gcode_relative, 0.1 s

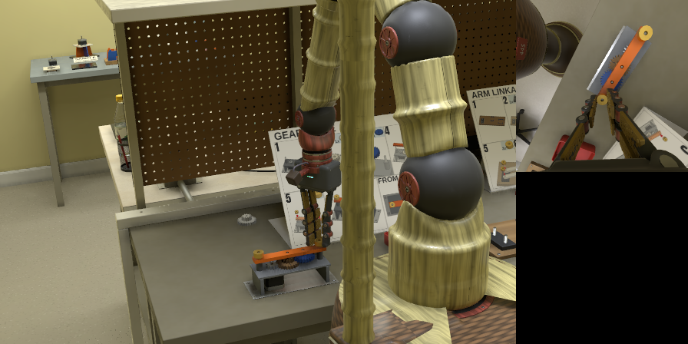R 452 -15 102, -1 0 -100, 90 43 -1, 20. Base. Camera -763 663 783, 86 -38 -35, -42 -91 -5

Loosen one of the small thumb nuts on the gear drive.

G91 G1 X0.0 Y0.0 Z0.0 A0.3 B0.0 C13.0 S10.3
